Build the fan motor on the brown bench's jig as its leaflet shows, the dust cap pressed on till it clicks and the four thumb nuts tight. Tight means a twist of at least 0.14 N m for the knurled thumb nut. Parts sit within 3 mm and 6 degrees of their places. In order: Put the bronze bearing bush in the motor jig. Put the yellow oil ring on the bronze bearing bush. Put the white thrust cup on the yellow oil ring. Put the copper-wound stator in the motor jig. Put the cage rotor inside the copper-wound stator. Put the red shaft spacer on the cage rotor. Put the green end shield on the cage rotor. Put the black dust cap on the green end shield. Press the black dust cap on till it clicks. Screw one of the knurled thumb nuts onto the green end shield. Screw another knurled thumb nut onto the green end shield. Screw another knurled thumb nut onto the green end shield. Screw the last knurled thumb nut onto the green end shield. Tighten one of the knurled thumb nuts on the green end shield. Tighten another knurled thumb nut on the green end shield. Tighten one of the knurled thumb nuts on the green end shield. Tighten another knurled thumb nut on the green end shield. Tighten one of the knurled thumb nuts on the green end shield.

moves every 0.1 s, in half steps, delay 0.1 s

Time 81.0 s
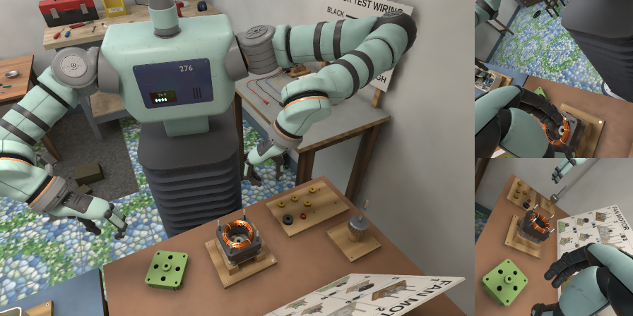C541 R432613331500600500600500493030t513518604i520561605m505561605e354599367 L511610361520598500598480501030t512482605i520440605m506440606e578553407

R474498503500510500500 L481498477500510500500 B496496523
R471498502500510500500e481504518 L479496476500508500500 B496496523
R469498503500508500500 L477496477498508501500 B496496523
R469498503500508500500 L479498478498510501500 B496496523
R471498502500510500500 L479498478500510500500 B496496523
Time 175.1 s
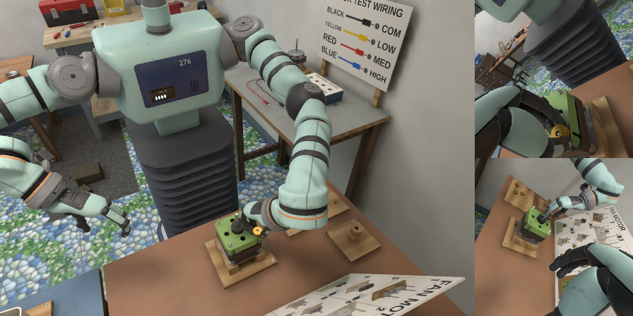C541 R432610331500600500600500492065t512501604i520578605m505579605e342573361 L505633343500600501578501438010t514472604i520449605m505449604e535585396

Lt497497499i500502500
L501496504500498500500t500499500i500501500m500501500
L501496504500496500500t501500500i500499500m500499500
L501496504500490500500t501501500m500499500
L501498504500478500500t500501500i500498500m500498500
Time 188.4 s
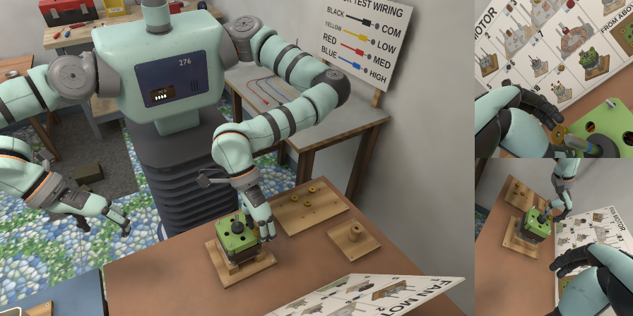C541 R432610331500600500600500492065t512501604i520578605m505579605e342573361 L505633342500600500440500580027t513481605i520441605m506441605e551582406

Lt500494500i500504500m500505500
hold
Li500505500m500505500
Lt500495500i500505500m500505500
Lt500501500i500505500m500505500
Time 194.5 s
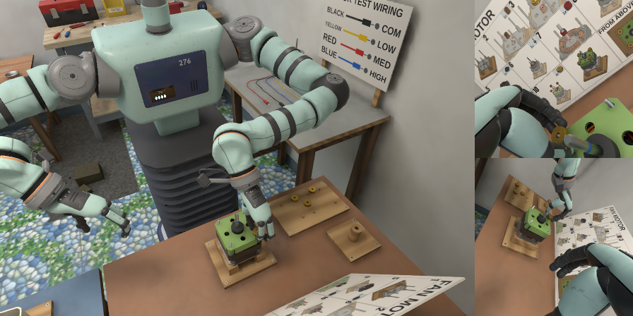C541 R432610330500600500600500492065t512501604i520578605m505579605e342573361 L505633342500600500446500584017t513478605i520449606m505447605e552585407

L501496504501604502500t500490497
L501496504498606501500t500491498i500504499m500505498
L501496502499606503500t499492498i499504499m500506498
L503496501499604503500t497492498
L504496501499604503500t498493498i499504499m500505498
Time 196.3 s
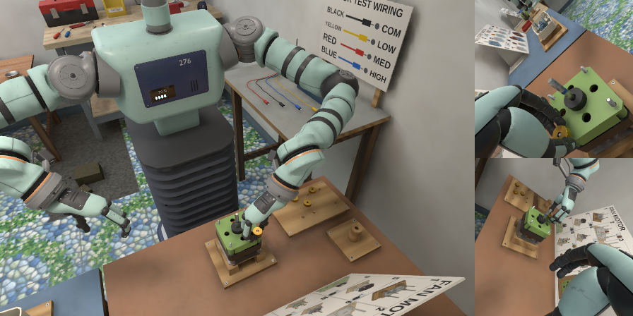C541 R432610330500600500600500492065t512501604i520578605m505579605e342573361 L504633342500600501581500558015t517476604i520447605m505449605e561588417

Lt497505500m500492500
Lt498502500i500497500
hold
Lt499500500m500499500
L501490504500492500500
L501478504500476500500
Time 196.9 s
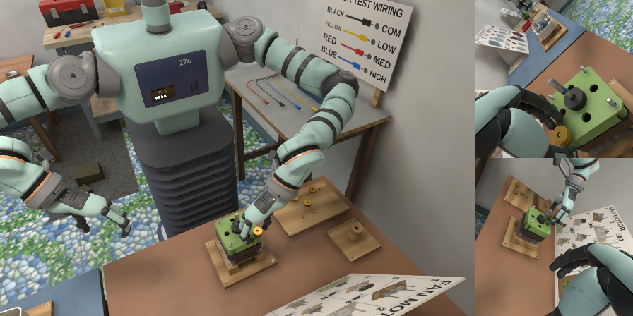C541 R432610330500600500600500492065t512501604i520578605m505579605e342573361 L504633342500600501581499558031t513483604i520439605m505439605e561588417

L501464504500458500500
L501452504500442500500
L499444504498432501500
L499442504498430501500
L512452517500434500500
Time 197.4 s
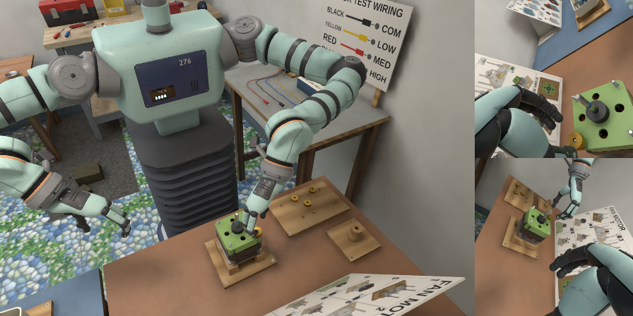C541 R432610331500600500600500492065t512501604i520578605m505579605e342573361 L505623342500600500549500587031t513483604i520439605m505439605e564579419

L535466543500440500500
L551488565500450500500
L561518576502460499500
L565538579503466501500
L562548578503468501500
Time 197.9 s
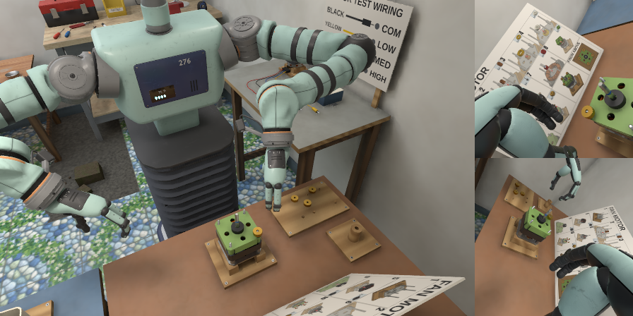C541 R432610330500600500600500492065t512501604i520578605m505579605e342573361 L515618354500600500499500600031t513483604i520439605m505439605e571570428

L559554576502468499500
L559554576502468499500
L559554576502468499500
L559554574502468499500
L558554573502470499500
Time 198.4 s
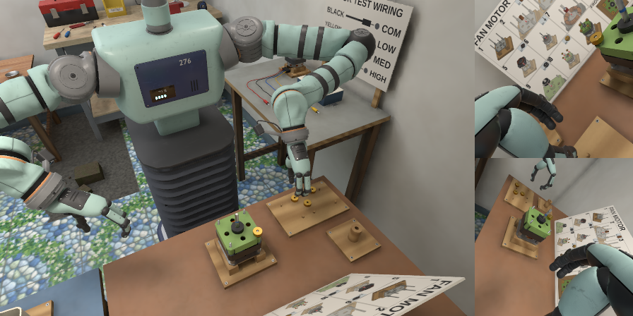C541 R432610330500600500600500492065t512501604i520578605m505579605e342573361 L532632375500600500468500595031t513483604i520439605m505439605e578574449

L558552573500470500500
L551544565500472500500
L539534550502478499500
L524520530502488499500
L509506512
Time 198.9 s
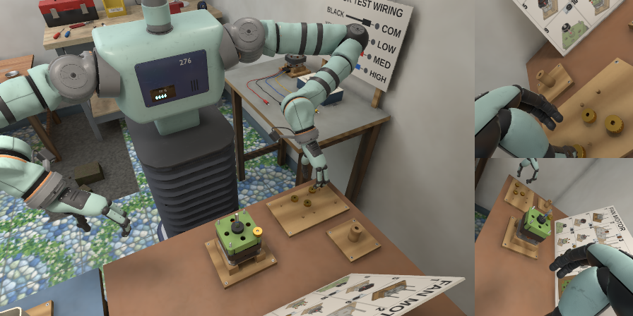C541 R432610331500600500600500492065t512501604i520578605m505579605e342573361 L546646392499600500444500583031t513483604i520439605m505439605e579576466

L501500504
hold
hold
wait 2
L499498498500498500500
hold
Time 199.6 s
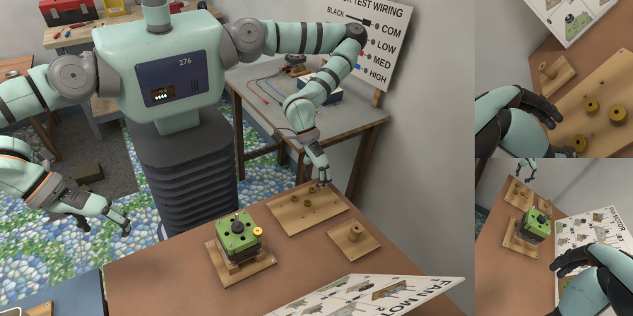C541 R432610331500600500600500492065t512501604i520578605m505579605e342573361 L548647394500600500443499582031t513483604i520439605m505439605e579575467

hold
hold
L499510504
L499524504
L499530504
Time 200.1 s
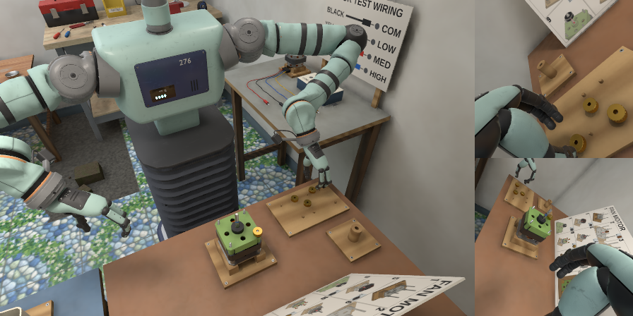C541 R432610331500600500600500492065t512501604i520578605m505579605e342573361 L548649394499600500442499582031t513483604i520439605m505439605e579577466

L499532503
L499530503
L501522502
L501510502
L499500503
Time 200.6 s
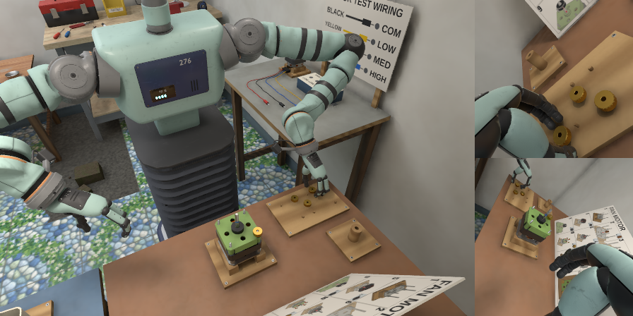C541 R432610331500600500600500492065t512501604i520578605m505579605e342573361 L548657394499600500442499582031t513483604i520439605m505439605e579582466

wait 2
Lt500497500i500502500m500502500
Lt500495500i500504500m500504500
L500498500i500504500m500504500
Lt500496500i500504500m500504500
Lt500496500i500504500m500504500
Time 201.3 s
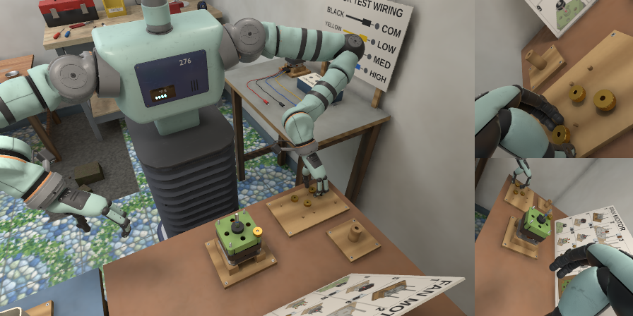C541 R432610331500600500600500492065t512501604i520578605m505579605e342573361 L548657394500600500442499582024t513479604i520442605m505442605e579583465

Li500504500m500504500
Lt500497500i500505500m500504500
Lt500496500i500505500m500504500
Lt500501500i500505500m500499500
Lt500497499i500501499m500501499
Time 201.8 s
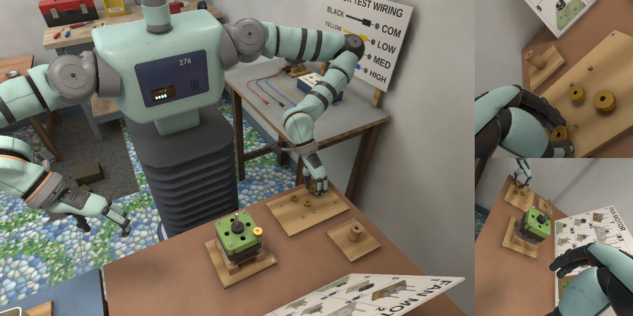C541 R432610331500600500600500492065t512501604i520578605m505579605e342573361 L548657394500600500442499582016t513476605i520448606m505447605e579583465

Lt500492498i500502499m500503499
Lt501489497i499502499m500504499
Lt501492498m500503499
L501494502i499504499m500504499
L501490502
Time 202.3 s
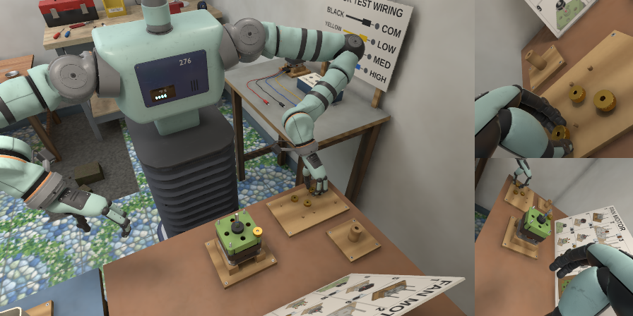C541 R432610331500600500600500492065t512501604i520578605m505579605e342573361 L548657394500600500442499582015t513474604i520448605m505447605e579583465

L499482503m500505498
L499474503t500493498
L498470501t500492498
L498470501
L499474503
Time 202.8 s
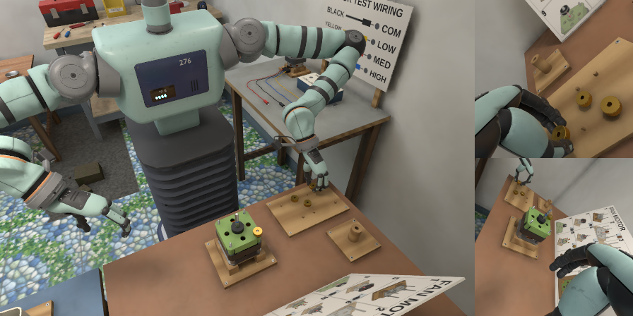C541 R432610331500600500600500492065t512501604i520578605m505579605e342573361 L548653394500600500442500582015t513475604i520448605m506447605e579580466

L499482503t501491498
L499490503i499505499
hold
hold
hold
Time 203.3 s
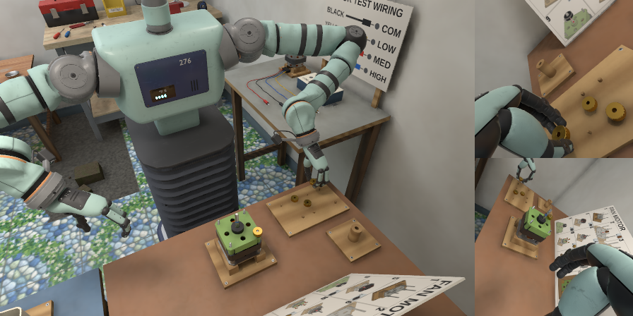C541 R432610331500600500600500492065t512501604i520578605m505579605e342573361 L548649394500600500442499582014t513475604i520448606m506447605e579577467

L494474496t501490497i500505498
L487452488m499505498
L468448469497498499500t501489497
L449452453e496506423
L444452444500496500500
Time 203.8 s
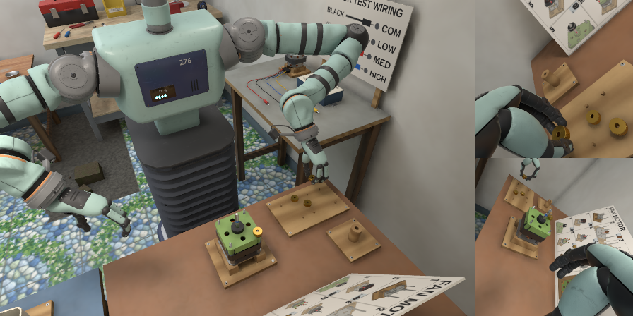C541 R432610331500600500600500492065t512501604i520578605m505579605e342573361 L544641390500600499442500581014t513474604i521449605m505447605e579576463

L444452444
L442452445500496500500
L442452445
L439452443500498500500
L441452443500496500500
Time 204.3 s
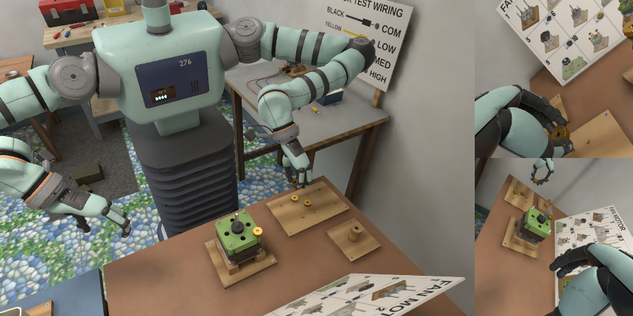C541 R432610330500600500600500492065t512501604i520578605m505579605e342573361 L528629374500600500439500579014t513474604i521449605m505447605e574576437

L441452443498496501500
L442454445498496501500
L441462443
L438470441498498501500
L438482440498496501500
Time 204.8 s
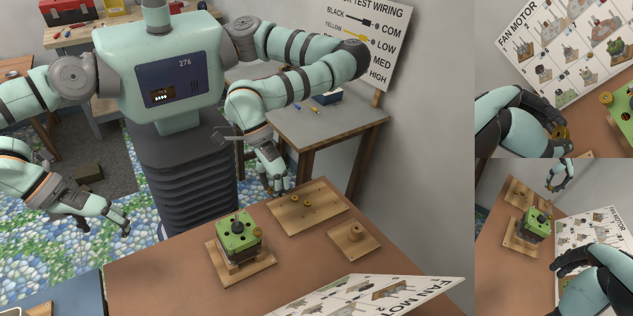C541 R432610330500600500600500492065t512501604i520578605m505579605e342573361 L512617357500600500436500577014t513474604i521449605m505447605e561568414

L438490440498496501500
L435496438498496501500
L438502441e425518452
L451522454498498501500
L468542471
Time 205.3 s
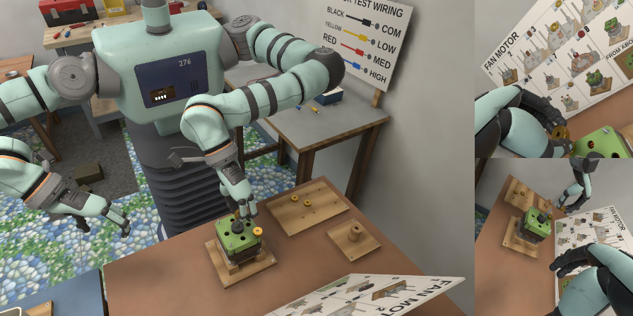C541 R432610330500600500600500492065t512501604i520578605m505579605e342573361 L494615340500600500434500575014t513474604i521449605m505447605e541567398

L486552486
L499548496
L501528502
hold
L501498504
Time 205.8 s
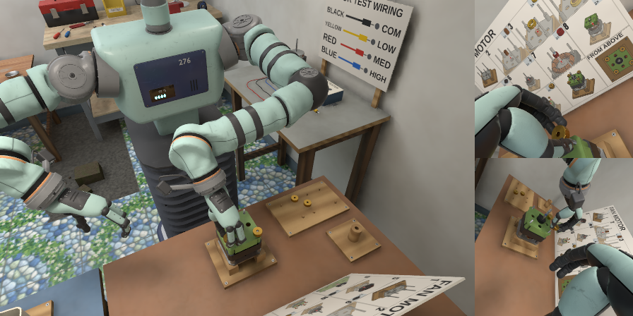C541 R432610330500600500600500492065t512501604i520578605m505579605e342573361 L489627335500600500433500574013t513474604i521449605m505447605e535576395

hold
Lt501491497i498506498
hold
L503498503
L504498505
hold
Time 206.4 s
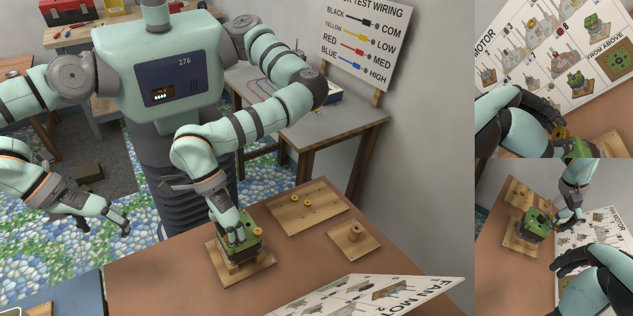C541 R432610330500600500600500492065t512501604i520578605m505579605e342573361 L489627335500600500433500574014t513474604i520449605m505447605e535576395

L501496504
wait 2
L501506502
L501516504
L501520504
L501518504
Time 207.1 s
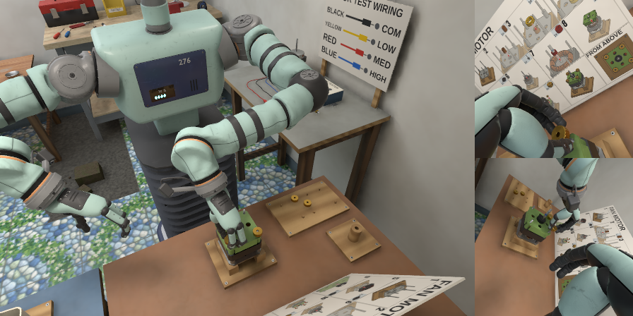C541 R432610330500600500600500492065t512501604i520578605m505579605e342573361 L489629335500600500433500574014t513474604i520449605m505447605e535577395

L499510504
hold
hold
L501498504500504500500
L504500505500516500500
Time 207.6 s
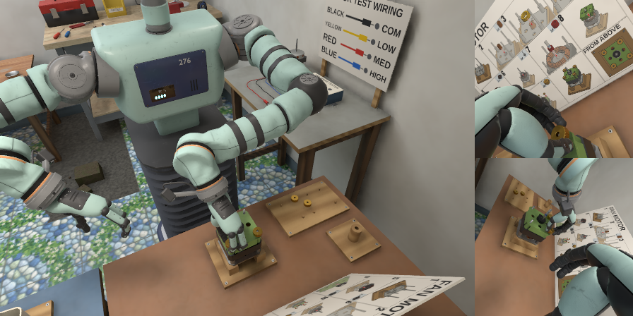C541 R432610330500600500600500492065t512501604i520578605m505579605e342573361 L490632335500600499433501575014t513474604i520449605m505447605e535579396

L504500505500544500500
L501500504501570502500
L501500504501586502500
L504500505500594500500
L501500504500598500500t499491498m501505498
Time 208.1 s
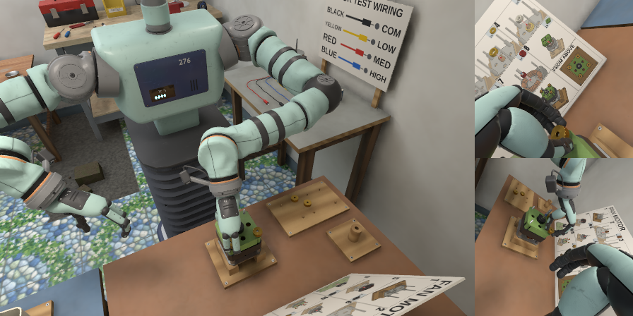C541 R432610331500600500600500492065t512501604i520578605m505579605e342573361 L490632335500600500485499599013t514474604i520448605m504447605e545583402

L501500504500598500500
L503500503499598503500
L503500503501598502500
L504498501500596500500
L504498501499596503500
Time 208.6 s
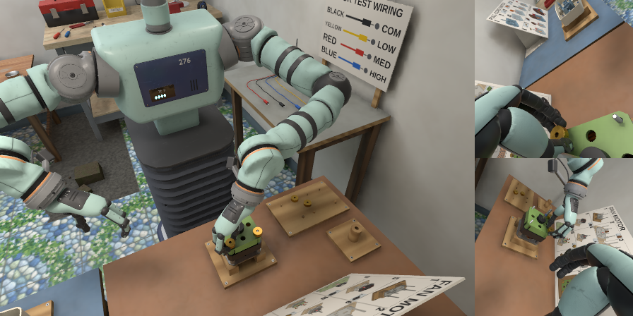C541 R432610331500600500600500492065t512501604i520578605m505579605e342573361 L489632336501600501570499571014t514474604i520449605m506447605e553585408

L503498501501598502500
L503498501501598502500t497490497i499505498
L502498499501598502500
L500498500500598500500
L500498500500594500500
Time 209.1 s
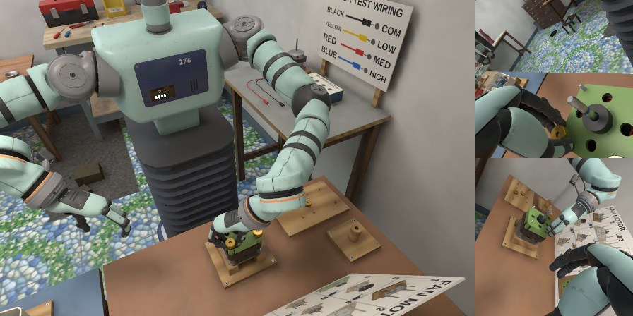C541 R432610331500600500600500492065t512501604i520578605m505579605e342573361 L490632336500600501600500496014t515474604i520449605m506447605e539588399

L500498500499588498500
L498496501499558498500
L499496503499522498500
hold
hold
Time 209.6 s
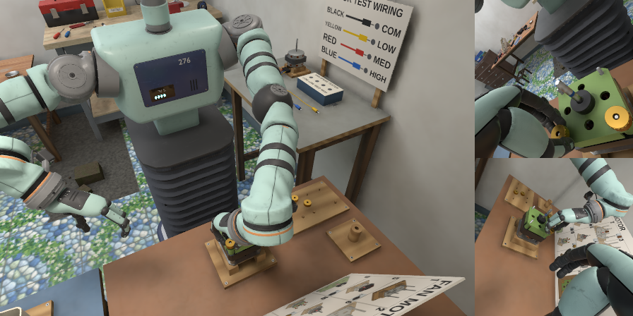C541 R432610331500600500600500492065t512501604i520578605m505579605e342573361 L490632336500600500579500438014t515474604i520448605m506447605e516582390

Lt496492498i499505499m500504499
L499498503500498500500t498497499i500502499m500502499
L499498503500490500500t500501500i500499500m500499500
L499498503500476500500t500501500e538520510
L501498502500444500500t500501500i500498500m500498500
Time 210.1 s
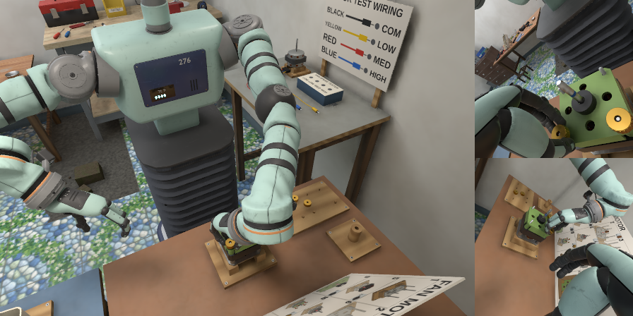C541 R432610331500600500600500492065t512501604i520578605m505579605e342573361 L490632336501600500581500441015t515475604i520448605m506447605e517582390

L501496504498412501500t499502500i500498500m500497500
L502496506498398501500t499504500i500496500m500496500
L502496506499396503500
L502496506499396503500
L501496504499396503500t499501500i500498500m500499500
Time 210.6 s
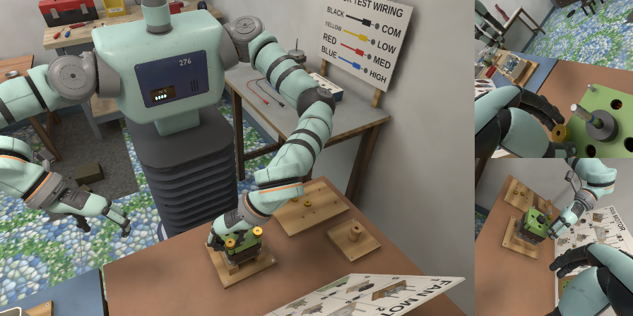C541 R432610331500600500600500492065t512501604i520578605m505579605e342573361 L490633336502600501597498525024t515480605i520443605m506442605e543591402

L501498502499396503500
L501498502498396501500t498501500m500499500e523486515
L501496504498394501500
L499496503498394501500
L499496503498396501500
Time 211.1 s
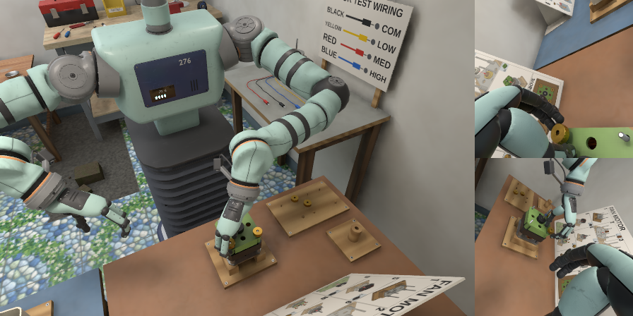C541 R432610330500600500600500492065t512501604i520578605m505579605e342573361 L490633336500600501531499595027t513481605i520441605m506441605e552588409

L501496502497396499500
L500496500499394498500
L501498502499394498500
L501496502499396496500e420466450
L501494502501404496500
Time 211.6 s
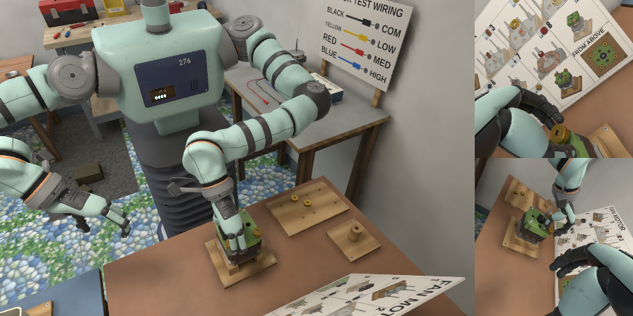C541 R432610330500600500600500492065t512501604i520578605m505579605e342573361 L490633335498600500436499577027t513481605i520441605m506441605e539585399

L501494502501440496500
L503494503499478498500
hold
hold
Lt500496500i500502500m499502500
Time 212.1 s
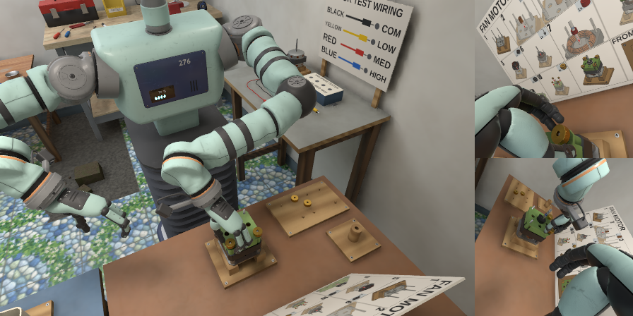C541 R432610331500600500600500492065t512501604i520578605m505579605e342573361 L490632335499600499413500549027t513481605i520441605m506441605e529579393

Lt500494500i500504500m499504500
hold
Lt500495500i500504500m500504500
Lt500500499i500504500m500504500
Lt500500499i500504500m500504500
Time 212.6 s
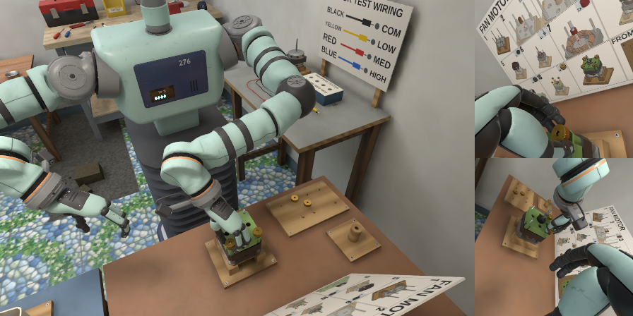C541 R432610330500600500600500492065t512501604i520578605m505579605e342573361 L490632335500600499413500549018t513476605i520446605m505445605e528579393

Lt500501500i500505500m500504500
Lt500497500i499500500m501500500
Lt501492498i499501499m500501499
Lt501488497i499503499m500502499
L499496503500508500500i499504498m500504498
L501496502500546500500t500490497i499505498m500505498
L501498504502586499500i499506498e565532534
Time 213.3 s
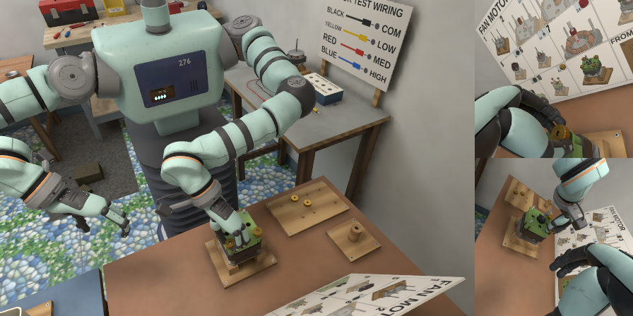C541 R432610330500600500600500492065t512501604i520578605m505579605e342573361 L490632335500600499414500551015t513475604i520447605m505447605e529579393

L503496503500604500500
L501496504500608500500i500505499
L501498504500608500500
L501498504501608502500
L501496504499608503500
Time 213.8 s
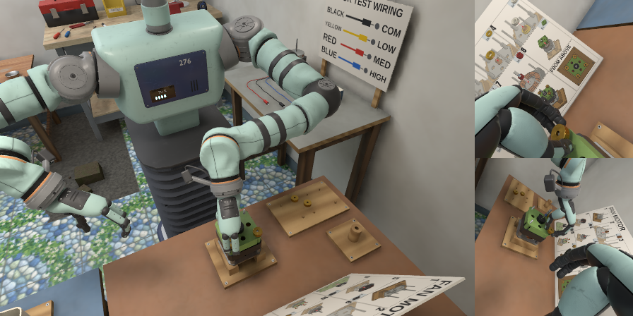C541 R432610330500600500600500492065t512501604i520578605m505579605e342573361 L490633335501600501490499600014t513474604i520448605m505448605e547587404

L501496504499608503500
L501496502501606502500
L501496502501606502500
L501496502501608504500
L501496502503608503500
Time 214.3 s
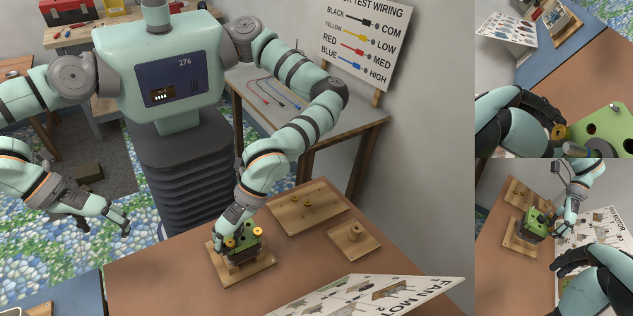C541 R432610330500600500600500492065t512501604i520578605m505579605e342573361 L490632336502600500580499560014t513474604i520448605m505447605e551588408

L501496502503608501500
L499496503501606502500
L499496503501596502500
L499496503500588500500
L499496504499568498500
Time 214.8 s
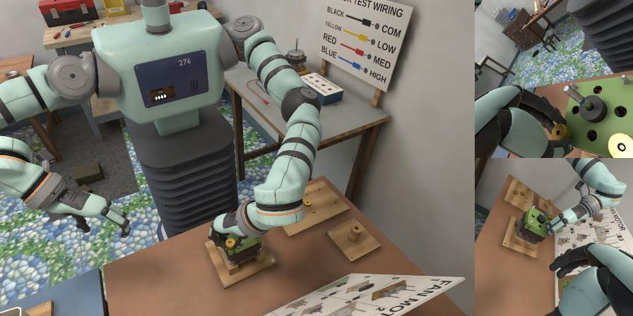C541 R432610330500600500600500492065t512501604i520578605m505579605e342573361 L490632336499600500594501465014t513474604i521447605m505447605e530587395

L498496505501534497500
hold
L500496506
hold
hold
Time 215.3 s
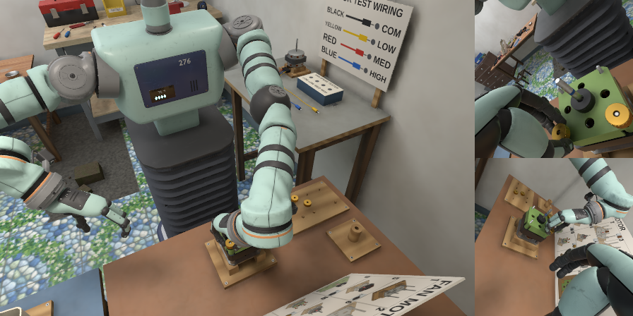C541 R432610331500600500600500492065t512501604i520578605m505579605e342573361 L490632336500600501578501438014t514474604i521447605m505448605e514582390

hold
hold
L498496507
hold
L498496507
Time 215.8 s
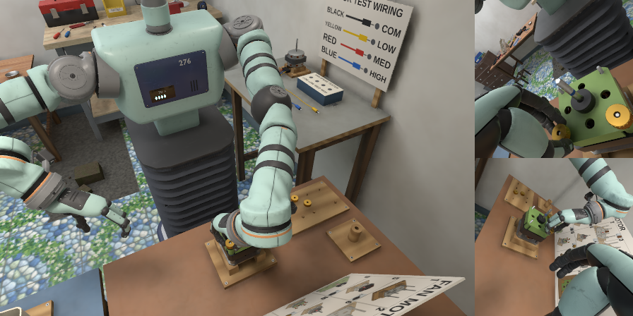C541 R432610330500600500600500492065t512501604i520578605m505579605e342573361 L490632336500600501578500438014t514475604i521448605m505448605e515582390

hold
hold
Lt499495499i499503499m500502499
L498496507500496500500t500499500i500501500m500501500
L498496507500488500500t500501500i500499500m500499500
L500496506498476501500t500501500i500498500m500498500
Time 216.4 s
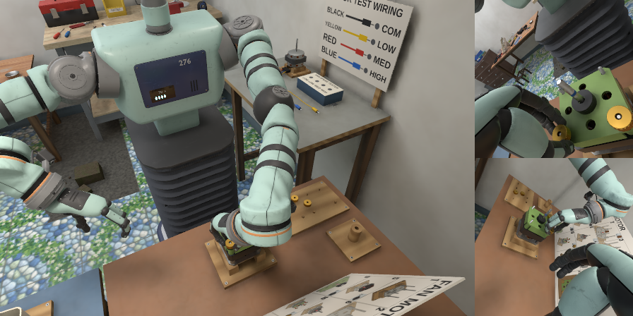C541 R432610330500600500600500492065t512501604i520578605m505579605e342573361 L489632336501600501580500440016t514477604i520448605m505449605e516583390

L502496506498444501500t500501499i500497500m500497500
L502496506500412500500t500501499i500496500m500496500
L504498505500398500500t500502499i500496500m500496500e604524552
L504498505499396503500
L501496504499396503500t500501500i500497500m500497500
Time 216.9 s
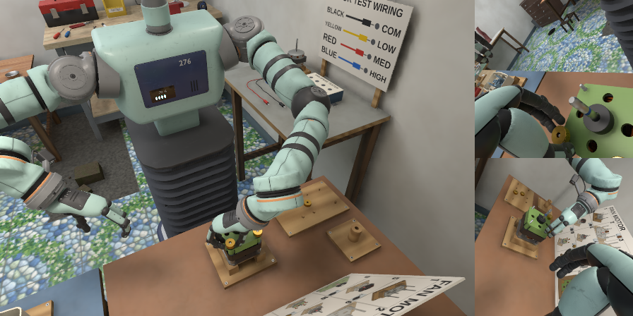C541 R432610331500600500600500492065t512501604i520578605m505579605e342573361 L489632336502600501600498506023t513479604i520443605m505444605e539589399

L501496502499396503500t500500501
L501498502498396501500t500500501m500498501
L501496504498396501500
L499496504498396501500e502486499
L501496502498396501500
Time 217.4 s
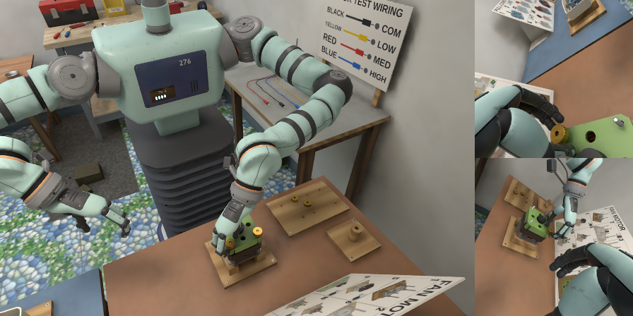C541 R432610330500600500600500492065t512501604i520578605m505579605e342573361 L490632336501600502550498587027t513480604i520441605m505441605e553584408

L500496500497394499500t500501500
L501496502497394499500
L500496500497396499500
L502496499499394496500
L501496502501394496500e417468451
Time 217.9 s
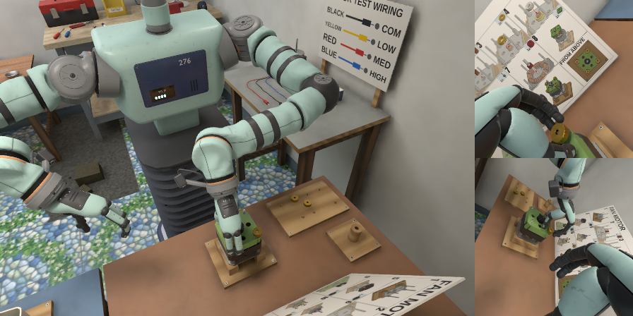C541 R432610330500600500600500492065t512501604i520578605m505579605e342573361 L490632336498600500453499588027t513481604i520441605m505441605e543582400

L501496504501404496500
L501494504499440496500
hold
hold
L503496503502500499500
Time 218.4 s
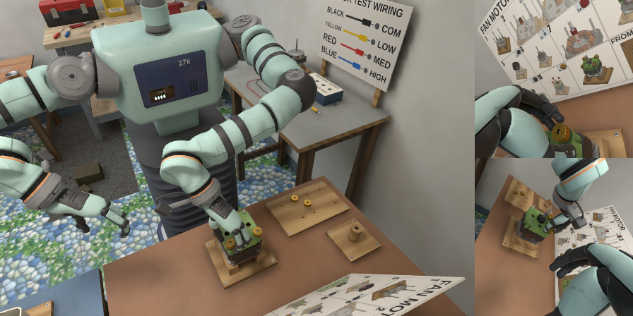C541 R432610330500600500600500492065t512501604i520578605m505579605e342573361 L490632336500600499413501549027t513481604i520441605m505441605e528575392

hold
hold
hold
hold
L501498502
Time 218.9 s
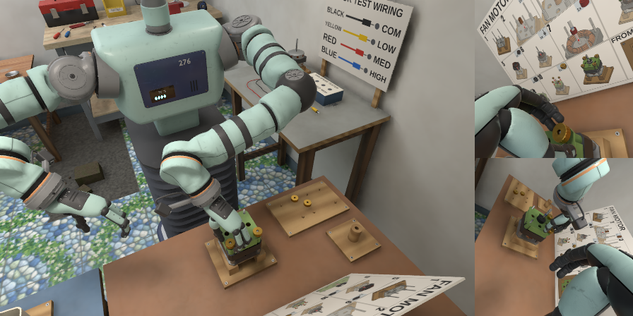C541 R432610330500600500600500492065t512501604i520578605m505579605e342573361 L490632336500600500413500549027t513481604i520441605m505441605e528575392

hold
L501498502
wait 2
Lt500497500i500503500m500503500
Lt500495500i500505500m500506500
hold
Lt500496500i500505500m500506500
Lt500496500i500505500
